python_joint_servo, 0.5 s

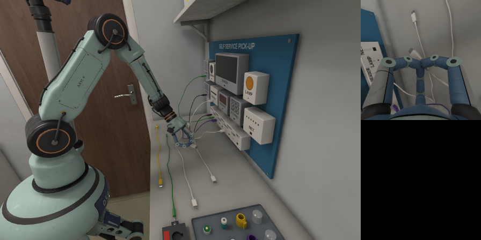R joints -33 29 120 103 -43 152, 443 127 99, 46 -41 -79, -47 64 -61, 2, tips 0 -8 131, 10 4 132, -7 3 133. Torso joints 255. Base. Camera 320 -530 539, 12 90 -42, 98 -17 -9
arm.servo_j([-0.573, 0.504, 2.090, 1.793, -0.743, 2.645])
arm.gripper.move(0.002)
arm.move_thumb(0.000, -0.008, 0.131)
arm.move_index(0.010, 0.004, 0.132)
arm.move_middle(-0.007, 0.003, 0.133)
torso.move(0.255)
base.move(0.000, 0.000, 0.000)

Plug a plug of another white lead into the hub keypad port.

arm.servo_j([-0.593, 0.514, 2.070, 1.818, -0.755, 2.635])
arm.gripper.move(0.000)
arm.move_thumb(0.000, -0.007, 0.130)
arm.move_index(0.005, 0.002, 0.129)
arm.move_middle(-0.002, 0.001, 0.129)
base.move(0.000, -0.012, 0.000)
